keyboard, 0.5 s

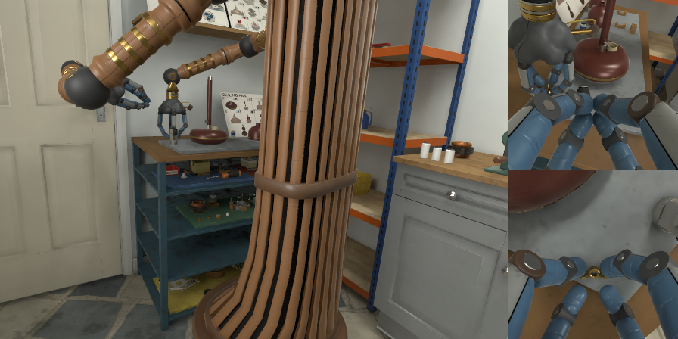R -402 230 1568, 0 100 0, -94 0 -34, 28, tips 0 -24 179, 24 0 179, 0 23 179, -24 0 179. L -469 65 1366, 70 37 62, 62 -74 -26, 6, tips 0 13 179, 12 0 179, 0 -13 179, -12 0 180. Base. Camera 1123, 1 24 97, 100 -6 0

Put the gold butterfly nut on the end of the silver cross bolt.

R> a1 f10 x1 thumb 0 1 0 index -2 0 0 middle 0 -1 0 L> x3
